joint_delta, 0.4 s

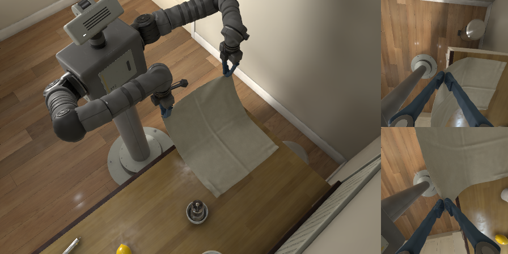R joints 127 18 -101 111 -85 95 -20, 377 5 225, 0 1 -100, 98 -22 0, 2. L joints 106 65 -81 112 -128 139 -106, 439 342 225, 0 0 -100, 98 -22 0, 2. Camera 892 -400 1315, -32 34 -88, 75 66 -1

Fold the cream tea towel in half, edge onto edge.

R496494462429497507417499 L496444483412485484479499
